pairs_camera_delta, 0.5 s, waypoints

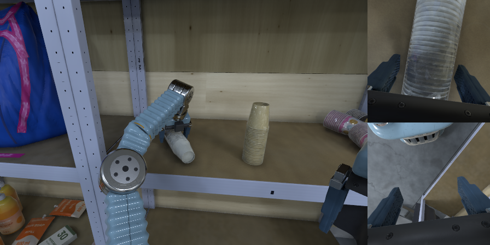R 236 152 223, 0 93 36, -62 -28 73, 94. L -42 59 771, -14 71 69, 94 -12 32, 94. Camera 368, 0 -93 -36

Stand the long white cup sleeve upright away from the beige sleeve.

R: position x=+0 y=+0 z=+1 | L: position x=+0 y=+0 z=+0 rotation rx=-0.1 ry=+0.4 rz=+0.1 grip=-15
